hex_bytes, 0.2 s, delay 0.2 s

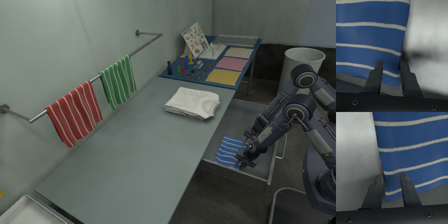R 397 1029 914, -33 94 10, -82 -34 45, 26. L 309 1028 754, -26 94 22, 82 34 -46, 26. Base. Camera 1772, -7 61 79, 99 11 0

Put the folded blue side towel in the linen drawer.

8077CF77286A7F5806C4581483376F7A47F27FBC2D800800800
